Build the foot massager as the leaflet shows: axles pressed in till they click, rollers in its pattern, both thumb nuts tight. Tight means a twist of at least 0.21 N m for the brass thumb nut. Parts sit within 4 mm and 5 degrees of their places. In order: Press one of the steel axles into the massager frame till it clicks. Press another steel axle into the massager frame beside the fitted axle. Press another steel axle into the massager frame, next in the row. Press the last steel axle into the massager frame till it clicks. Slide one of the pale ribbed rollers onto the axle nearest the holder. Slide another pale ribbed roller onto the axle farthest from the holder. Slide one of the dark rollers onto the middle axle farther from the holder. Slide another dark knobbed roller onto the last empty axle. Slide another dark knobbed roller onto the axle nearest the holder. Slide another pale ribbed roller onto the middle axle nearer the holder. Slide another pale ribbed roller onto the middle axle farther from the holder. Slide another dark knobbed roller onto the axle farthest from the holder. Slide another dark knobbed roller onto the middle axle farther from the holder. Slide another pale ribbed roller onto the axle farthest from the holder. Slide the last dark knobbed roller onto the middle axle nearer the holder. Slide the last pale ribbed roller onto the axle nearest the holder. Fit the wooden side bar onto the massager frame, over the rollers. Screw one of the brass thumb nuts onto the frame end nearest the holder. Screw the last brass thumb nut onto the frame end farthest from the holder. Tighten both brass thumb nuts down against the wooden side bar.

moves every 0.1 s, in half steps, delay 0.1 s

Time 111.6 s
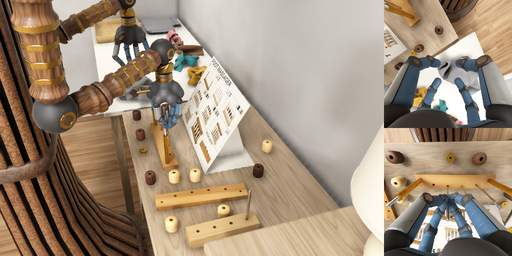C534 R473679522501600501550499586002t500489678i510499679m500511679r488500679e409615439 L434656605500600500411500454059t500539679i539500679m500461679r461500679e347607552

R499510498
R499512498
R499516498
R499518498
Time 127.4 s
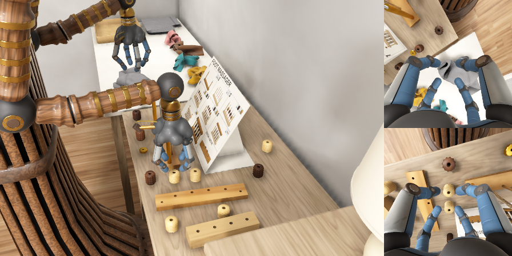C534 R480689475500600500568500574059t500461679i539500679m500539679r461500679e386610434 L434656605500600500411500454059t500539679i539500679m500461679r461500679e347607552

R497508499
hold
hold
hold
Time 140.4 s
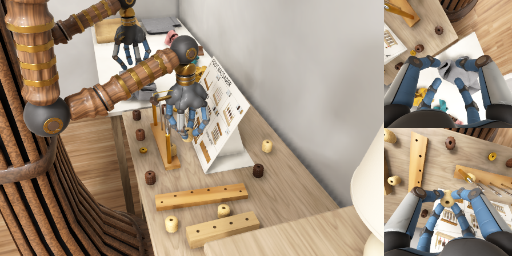C534 R491663492501600500530500595032t500473679i525500678m500524679r474499678e405615436 L434656605500600500411500454059t500539679i539500679m500461679r461500679e347607552

R456466594
R455478595i483498491
R453486595
R454488597
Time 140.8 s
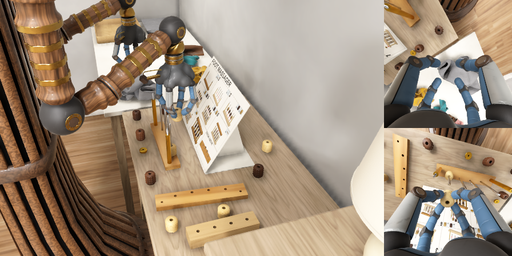C534 R482657513501600499530501595032t500473679i525500678m500524679r474499678e414615438 L434656605500600500411500454059t500539679i539500679m500461679r461500679e347607552

R454490597
R454492597
R454494593
R457494586
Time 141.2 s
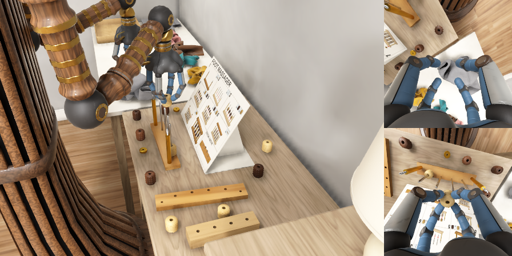C534 R472655535501600499530501595032t500473679i525500678m500524679r474499678e428615444 L434656605500600500411500454059t500539679i539500679m500461679r461500679e347607552

R465498568r517503491
R477502545
R487506521
R495508507
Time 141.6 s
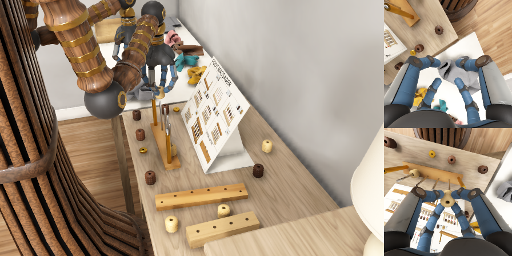C534 R466655548501600499530501595032t500473679i525500678m500524679r474500678e439613452 L434656605500600500411500454059t500539679i539500679m500461679r461500679e347607552

R497508499
R498504497503500501500
hold
hold
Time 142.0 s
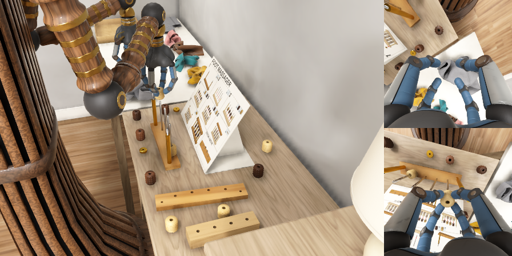C534 R465657549500600500530500595032t500473679i525500678m500524679r474500678e439613452 L434656605500600500411500454059t500539679i539500679m500461679r461500679e347607552

hold
R501510497
R501522497
R499522498
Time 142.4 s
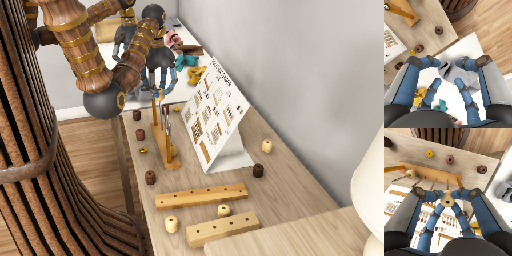C534 R466660549500600500530500595032t500473679i525500678m500524679r474500678e438613451 L434656605500600500411500454059t500539679i539500679m500461679r461500679e347607552

R498520497m498481490r517502492
R498536497
R499554498
R499570498
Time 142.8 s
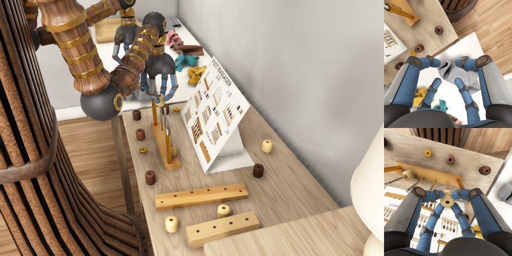C534 R466668549500600500530500595032t500473679i525500678m500524679r474499678e436614450 L434656605500600500411500454059t500539679i539500679m500461679r461500679e347607552

R499580498
R499586498
R501584497
R501570497
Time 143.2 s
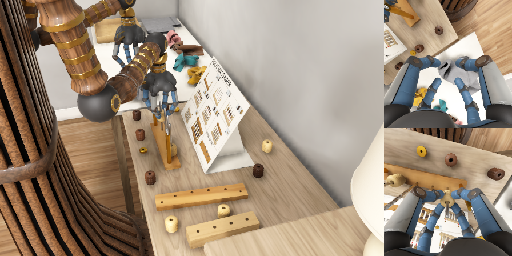C534 R465685549499600500530500595032t500473679i525500678m500524679r474499678e435614450 L434656605500600500411500454059t500539679i539500679m500461679r461500679e347607552

R499550498
R499526498
hold
hold
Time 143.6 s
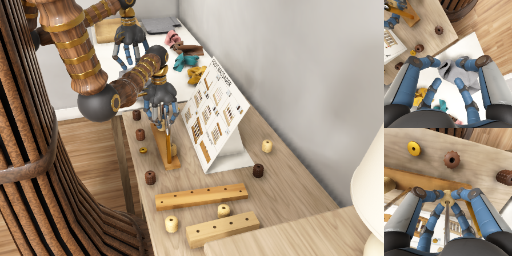C534 R465694549500600500530500595032t500473679i525500678m500524679r474499678e435614450 L434656605500600500411500454059t500539679i539500679m500461679r461500679e347607552

R501498497t500510496i487499494m498486493r513502494
Rt500503499i496500498m499495498r504501498
Rt500499500i501500500m500501500r499500500
Ri501500500m500501500r499500500
Rt500498500i501500500m500502500r498500500
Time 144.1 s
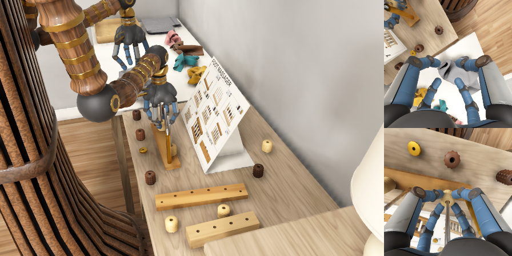C534 R466694549500600500530500595035t500471679i527500679m500526680r473499679e435614449 L434656605500600500411500454059t500539679i539500679m500461679r461500679e347607552

R499494498t500498499i502500499r498500499
R498478497t500495499i506500499m500507499r494500500
R496460497t500490499i513500499m500513499r489501500
R494436497t500492501i511500501
